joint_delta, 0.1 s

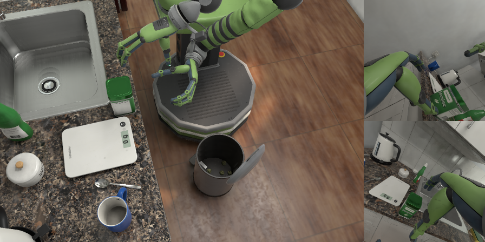R joints -4 9 9 127 109 -89 -42, 456 -381 1119, 0 -31 -95, -1 -95 31, 118, tips 16 -27 141, 23 110 144, 6 110 144. L joints -30 81 23 115 5 -94 52, 449 -332 959, 31 -95 0, -95 -31 0, 108, tips 15 21 143, 23 -102 144, 6 -103 144. Torso joints 505. Camera 1052 -443 1837, -46 13 -88, 26 97 1

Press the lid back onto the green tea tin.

done
